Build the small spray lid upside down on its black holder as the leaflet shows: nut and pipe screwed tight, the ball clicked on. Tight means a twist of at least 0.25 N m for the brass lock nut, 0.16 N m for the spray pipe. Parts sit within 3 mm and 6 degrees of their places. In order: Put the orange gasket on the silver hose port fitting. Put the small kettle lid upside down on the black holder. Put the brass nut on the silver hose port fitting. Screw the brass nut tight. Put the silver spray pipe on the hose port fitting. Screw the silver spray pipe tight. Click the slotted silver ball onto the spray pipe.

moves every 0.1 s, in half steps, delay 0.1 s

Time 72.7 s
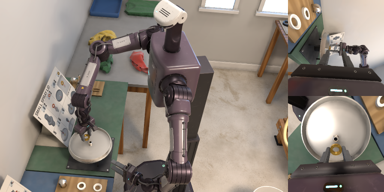C544 R444836515500600501438501421038e461732578 L482825465416500554500400500041e553753412

R531498515498504500500 B514496510
R529498517500504500500 B514496511
R527500517500504500500 B514496511
R529498515500504500500 B514496510
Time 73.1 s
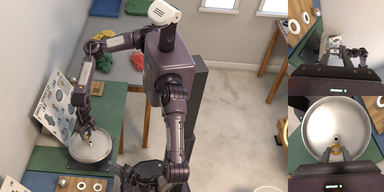C544 R444836515500600500439500421038e453732580 L478825463414500551500400500041e551753412

R529498515500504500500 B514496509
R527498513500504500500 B513496509
R523498514500504500500 B511497508
R519498512 B509497507
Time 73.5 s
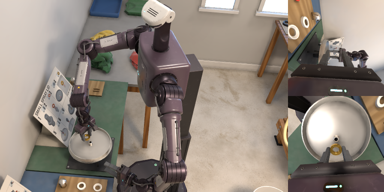C544 R444836515500600500438500421038e446733581 L474825462413500548500400500041e549753413

R517498510500502500500 B508498506
R513498507 B506498504
R508498505 B504499502
R504498504
